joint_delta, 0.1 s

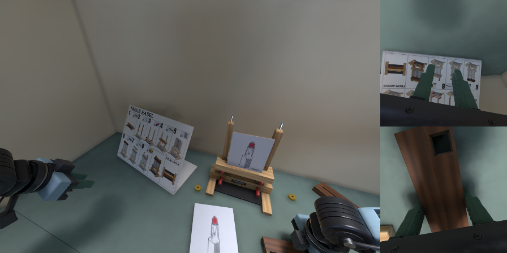R joints 125 70 -121 131 -107 69 163, 360 -315 20, 0 0 -100, -99 17 0, 60. L joints 73 75 -37 130 67 -73 16, 492 326 185, 55 -16 -82, 51 84 18, 30. Torso joints 361. Base. Camera 220 0 545, 86 0 -52, 0 -100 0

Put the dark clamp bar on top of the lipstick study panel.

R527514521516528535477490 L500501500500500501500500 B500500500
